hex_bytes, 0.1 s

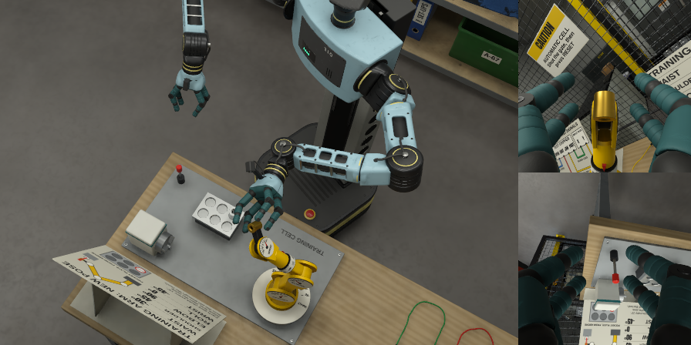R -163 1806 1097, -12 91 -40, 95 0 -30, 42, tips 19 -29 131, 19 29 131, -19 29 131, -19 -29 131. L 30 1544 615, -38 -13 -92, -68 71 18, 59, tips 19 37 131, 19 -38 131, -19 -37 131, -19 37 131. Camera 2837, 3 90 44, 100 -3 0

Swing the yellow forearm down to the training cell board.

800800800800800800A008008008008008008008008008008008008007B78038268008008007A7800800800800800800800800800800800800
